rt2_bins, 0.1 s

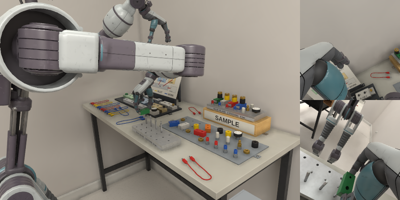R 555 93 974, 0 0 -100, -99 12 0, 33, tips 21 21 153, 22 93 154, 8 56 78. L 752 159 1326, 0 0 -100, -100 0 0, 119, tips 22 14 152, 30 -130 154, 6 -130 154. Camera -125 -869 1372, 58 76 -29, 78 -62 -7

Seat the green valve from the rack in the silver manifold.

0 128 128 126 128 128 128 217 128 128 128 128 128 128 128 128 128 128 128 128 128 128 128 0 128 128 128 128 128 128 128 128 128
